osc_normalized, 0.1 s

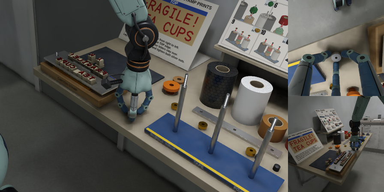R 357 -210 18, 0 0 -100, 75 66 0, 30, tips 0 -23 147, 20 12 146, -20 12 147. Base. Camera -232 -695 589, 66 50 -56, 66 -74 11

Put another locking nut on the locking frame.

[0.000, 0.000, 0.000, 0.000, 0.000, 0.000, 0.68, 0.000, 0.006, -0.003, 0.000, 0.000, 0.000, 0.000, 0.000, 0.000, 0.000, 0.000, 0.000]
